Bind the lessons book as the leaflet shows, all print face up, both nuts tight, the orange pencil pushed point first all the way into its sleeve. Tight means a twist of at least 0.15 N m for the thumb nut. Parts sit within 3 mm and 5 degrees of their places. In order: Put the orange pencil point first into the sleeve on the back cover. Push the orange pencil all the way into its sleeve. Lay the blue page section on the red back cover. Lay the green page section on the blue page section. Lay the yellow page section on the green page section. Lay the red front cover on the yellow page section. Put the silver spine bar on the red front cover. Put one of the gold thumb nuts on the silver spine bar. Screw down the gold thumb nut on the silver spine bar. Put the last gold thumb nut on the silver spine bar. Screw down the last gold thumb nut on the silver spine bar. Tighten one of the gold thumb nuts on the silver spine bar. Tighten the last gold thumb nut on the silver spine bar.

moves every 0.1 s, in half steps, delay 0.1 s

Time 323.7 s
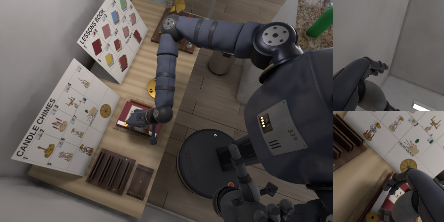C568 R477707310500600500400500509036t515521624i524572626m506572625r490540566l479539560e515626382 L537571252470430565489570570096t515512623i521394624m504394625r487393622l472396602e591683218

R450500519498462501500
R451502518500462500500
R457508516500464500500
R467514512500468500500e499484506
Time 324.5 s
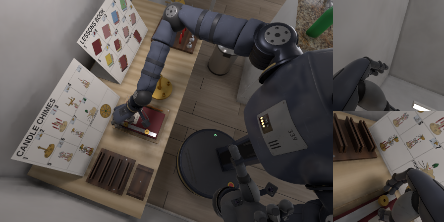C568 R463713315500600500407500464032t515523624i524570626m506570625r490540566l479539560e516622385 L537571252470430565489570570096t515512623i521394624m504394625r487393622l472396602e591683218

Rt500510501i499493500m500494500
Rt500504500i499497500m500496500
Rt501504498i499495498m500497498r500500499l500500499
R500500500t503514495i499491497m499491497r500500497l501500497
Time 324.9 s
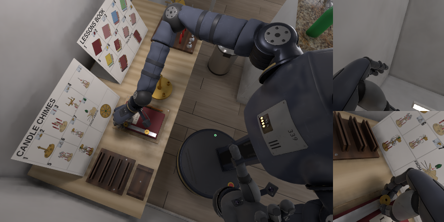C568 R464713315500600500407500464013t514532625i524560626m507560626r490540566l479539560e516622385 L537571252470430565489570570096t515512623i521394624m504394625r487393622l472396602e591683218

Rt503519493i498487496m499489496
Rt503520493i498487496r500500497l501501497
Rr500500497l501500497
Rm500492496r500500497l500500498
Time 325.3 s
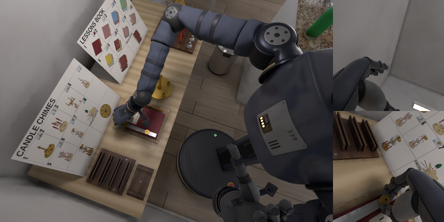C568 R463713315500600500407500464010t514533624i525559626m506557625r490540562l479539556e516622385 L537571252470430565489570570096t515512623i521394624m504394625r487393622l472396602e591683218

R502500499500508500500t503517495r500500497l500500498
R502500499500546500500t503516495i497488496m500493497r500500497l500500498
R502500496500588500500t503514496i497490497m499494497l500501498e489536464
R502500496500608500500t504512497i498491498m499495498r500501498l500501498
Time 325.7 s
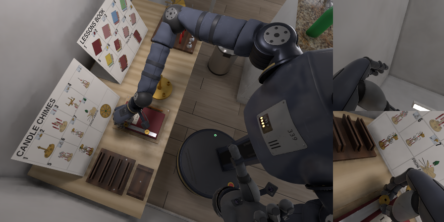C568 R463713315500600500401500486012t513531624i525559626m507557625r490540559l479539553e515626382 L537571252470430565489570570096t515512623i521394624m504394625r487393622l472396602e591683218

R500500497500612500500t504511497i498492498m500496498
R499500496500614500500t503508498m500497499l500501499e476542416
R496500495503614500500t503506499r499501499
R496500495502612499500t503504500i499496499m500499500r499501500l500501501
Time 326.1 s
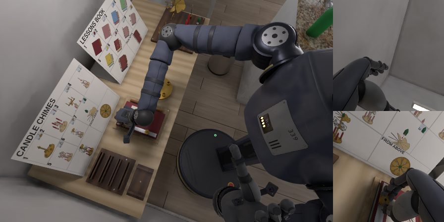C568 R464713315500600499423500563007t511533624i524556626m506555624r490541557l478541552e511635366 L537571252470430565489570570096t515512623i521394624m504394625r487393622l472396602e591683218

R498500497500612500500t505503500i499497499r500501502l500500502e490532411
R499500498500614500500t503503500i500499500m500499500r500500503l500499503
R500500500502614499500r500499503l501499503
R500500500502614499500t501502499r500499503l501499503
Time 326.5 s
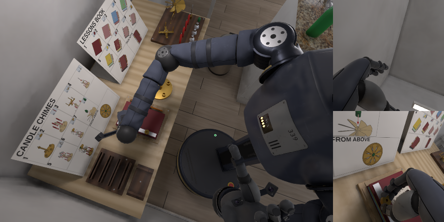C568 R464713314500600499494501600009t513532625i524555626m506557626r490542559l478540554e510641348 L537571252470430565489570570096t515512623i521394624m504394625r487393622l472396602e591683218

R499500498502606499500t501502499i500499499m500498499l500500501
R500500500500566500500t500501500i500499500m500499500r500500499l500500499
R502500499500516500500t501500500i499500500m500500499e495494494
R500500500500458500500t500499500i499501500m500501499l500500499
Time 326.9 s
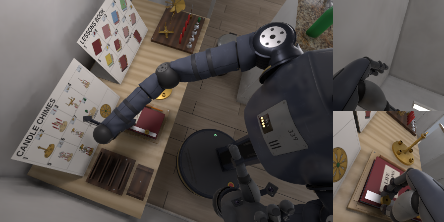C568 R464713314500600500552500586013t513530625i525557626m506559626r490541561l479540555e510642339 L537571252470430565489570570096t515512623i521394624m504394625r487393622l472396602e591683218

R500502500500412500500t500498499i499502499m500502499r500501499
R502502499498392501500t500496500i499503499m500503500
R502500499500388500500t501490500i500513499m500510500r500500502l500500502e502482578
R500500497500388500500t502492500i500513499r500498503
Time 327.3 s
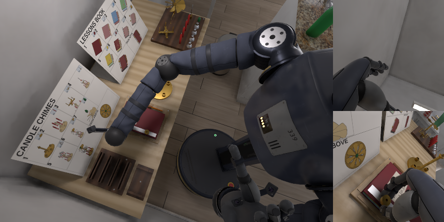C568 R464713314500600500491500600021t513527625i524563626m506563626r490542560l478540554e510640353 L537571252470430565489570570096t515512623i521394624m504394625r487393622l472396602e591683218

R499498498500390500500t502498499i499511498m501506499r500498504l500500503e504464581
R500500500500390500500t501502500i499504499m501501500r500499503
R501500502500390500500i500498500e514460584
R503500500500388500500i500496501m500499500r500500502l500500501
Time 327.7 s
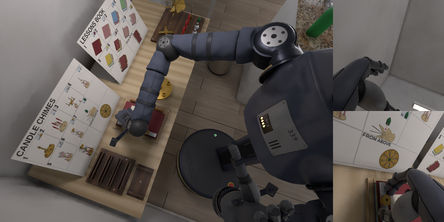C568 R464713314500600501420500560035t515523624i523575625m506571625r490540564l478540558e512633371 L537571252470430565489570570096t515512623i521394624m504394625r487393622l472396602e591683218

R500498500497388500500t500503499i500501500m500498499l501499502e522456578
R498500501497390500500t500501500i500498501m500500499l501500501
R497500502498398501500i500498500r500501501l501500501e516456550
R497498502498436501500m500501500
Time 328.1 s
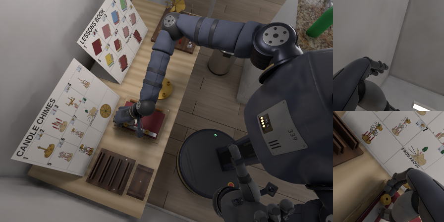C568 R464713314500600500402500482031t516525624i523572626m506570625r490540566l479540559e516624384 L537571252470430565489570570096t515512623i521394624m504394625r487393622l472396602e591683218

R497498502498476501500t499499500
Rl500499500
R497500500t500505500i500496500m500497501
Rt500511500i500489500m500489500
